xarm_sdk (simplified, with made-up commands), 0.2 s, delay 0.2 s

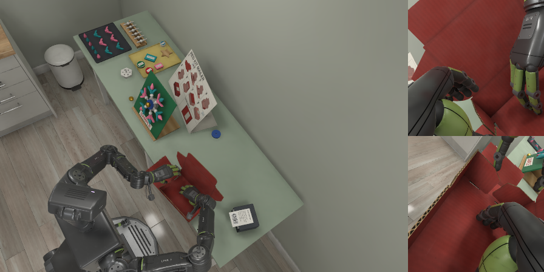R 480 -68 866, 1 2 -100, -16 99 2, 96, tips 16 -9 123, 22 106 124, 4 106 125, -13 107 122, -28 105 102. L 459 62 945, 42 -5 -91, -90 12 -42, 70, tips 15 -4 124, 21 -89 126, 4 -89 125, -13 -90 122, -27 -89 109. Base. Camera 171 -390 2444, 34 33 -88, 82 -57 10
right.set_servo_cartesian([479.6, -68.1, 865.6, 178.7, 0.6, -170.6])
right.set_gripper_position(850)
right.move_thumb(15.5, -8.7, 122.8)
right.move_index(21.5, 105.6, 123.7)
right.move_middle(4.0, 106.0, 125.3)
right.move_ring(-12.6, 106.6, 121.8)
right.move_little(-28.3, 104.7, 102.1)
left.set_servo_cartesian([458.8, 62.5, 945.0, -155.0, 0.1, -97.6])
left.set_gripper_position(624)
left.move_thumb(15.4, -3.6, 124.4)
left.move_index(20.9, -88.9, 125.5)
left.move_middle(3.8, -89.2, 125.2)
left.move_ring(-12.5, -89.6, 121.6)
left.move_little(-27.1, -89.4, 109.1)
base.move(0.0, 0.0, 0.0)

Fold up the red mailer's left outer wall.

right.set_servo_cartesian([479.6, -71.6, 853.2, 181.1, -0.1, -170.9])
right.set_gripper_position(748)
right.move_thumb(15.3, -7.4, 122.2)
right.move_index(21.5, 105.0, 124.2)
right.move_middle(2.0, 96.6, 127.8)
right.move_ring(-12.5, 106.9, 121.9)
right.move_little(-28.0, 104.5, 102.2)
left.set_servo_cartesian([462.3, 62.8, 964.5, -154.0, 0.3, -100.9])
left.set_gripper_position(635)
left.move_thumb(15.6, -3.2, 124.4)
left.move_index(20.8, -89.4, 125.5)
left.move_middle(3.8, -89.7, 125.2)
left.move_ring(-12.5, -90.9, 121.6)
left.move_little(-27.7, -92.1, 107.9)
